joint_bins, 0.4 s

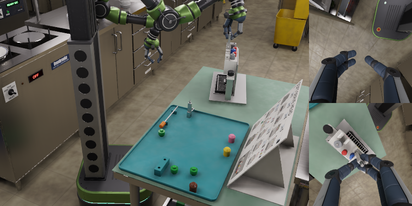R joints -18 33 85 -32 -105 -127, 624 -93 1184, -16 6 -99, -65 75 15, 0, tips 0 -9 144, 12 9 147, -12 -1 142. L joints 2 -27 109 0 -110 0, 249 227 910, 19 1 -98, -98 -4 -19, 20, tips 0 19 145, 12 -18 147, -12 -18 147. Torso joints 841. Base. Camera 287 -1719 1772, -2 86 -51, 100 2 0

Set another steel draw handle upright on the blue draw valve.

128 127 125 128 131 130 0 128 128 128 128 128 128 128 128 128 128 128 128 128 128 128 42 128 128 128 128 128 128 128 128 128 128 128 128 128
